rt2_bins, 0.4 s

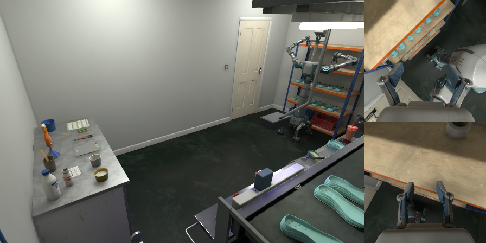R 428 -139 1343, 69 25 -68, 33 -94 -2, 53. L 232 200 1529, 32 -29 -90, -71 -70 -3, 96. Base. Camera -3724 -1816 1972, 49 76 -43, 84 -54 0

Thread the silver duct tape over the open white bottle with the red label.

0 195 114 103 131 121 126 126 128 128 128 128 128 128 0 128 128 128
